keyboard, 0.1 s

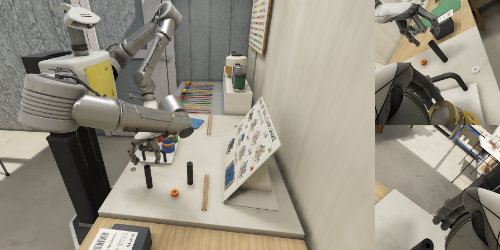R -164 457 604, 0 100 0, -99 0 14, 61, tips 12 12 134, 26 90 135, 6 89 135, -11 43 71. L -188 474 857, 2 100 0, -29 1 96, 43, tips 13 -18 134, 25 -78 135, 6 -76 134, -11 -47 60. Base. Camera 583, -1 46 89, 100 2 0

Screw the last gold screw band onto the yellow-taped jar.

L> a1 f2 e11 x15
